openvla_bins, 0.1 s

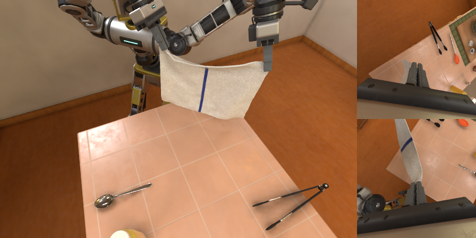R -45 -236 562, 41 72 55, -41 69 -60, 4. L 252 -149 495, 27 80 54, -38 61 -70, 3. Camera 628, -2 -58 -81

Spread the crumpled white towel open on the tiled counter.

127 143 131 130 137 132 0 127 143 131 134 125 131 0
